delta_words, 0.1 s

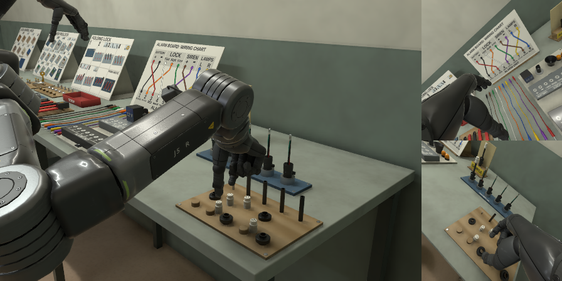R 29 310 657, -14 99 9, 51 -1 86, 21, tips 15 22 124, 15 72 126, 6 43 74, -10 40 66, -22 39 60. L -467 91 1319, 0 100 0, -74 0 -68, 96, tips 15 12 123, 21 -106 124, 4 -106 125, -13 -107 122, -28 -104 102. Base. Camera 1197, 0 32 95, 100 0 0

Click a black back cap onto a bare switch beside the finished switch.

R right 1 down 39 near 4 tipaway 0 close 1t500500500i500500500m500500500r500500500l500500500 L down 1 tipaway 0 B500500500
